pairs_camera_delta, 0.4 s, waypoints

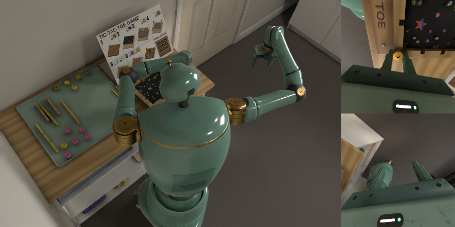R 474 -260 1585, -5 52 85, 100 -2 8, 75. L 55 -162 1670, -5 53 85, -54 -73 42, 26. Base. Camera 1386, 5 -53 -85

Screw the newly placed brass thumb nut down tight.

R: position x=+0 y=+0 z=+0 rotation rx=-0.1 ry=+0.0 rz=-0.1 | L: position x=+0 y=+0 z=+0 rotation rx=+0.0 ry=+0.2 rz=+0.2 grip=+14 | base forward=+0 left=+0 turn_left=+0.0
